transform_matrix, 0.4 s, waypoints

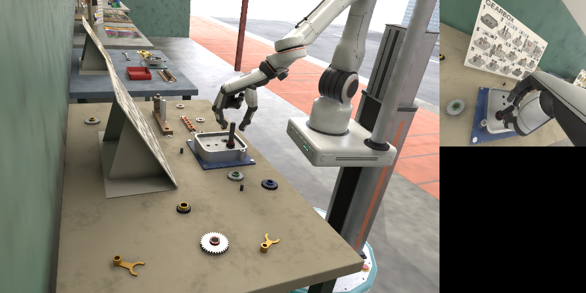R 482 145 118, 3 0 -100, 95 -30 3, 36, tips 21 38 176, 34 95 178, 9 95 178, -14 58 92, -30 56 82. Base. Camera 725 1117 534, -18 -87 -45, -98 16 9
matrix: 0.297 0.954 0.027 0.482 0.955 -0.297 0.000 0.145 0.008 0.026 -1.000 0.118; gripper: 0.036; thumb: 0.021 0.038 0.176; index: 0.034 0.095 0.178; middle: 0.009 0.095 0.178; ring: -0.014 0.058 0.092; little: -0.030 0.056 0.082
base: 0.000 0.000 0.000

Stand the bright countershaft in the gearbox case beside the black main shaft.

matrix: 0.305 0.952 0.030 0.506 0.952 -0.305 0.000 0.120 0.009 0.029 -1.000 0.173; thumb: 0.021 0.037 0.176; ring: -0.014 0.057 0.094; little: -0.030 0.056 0.084
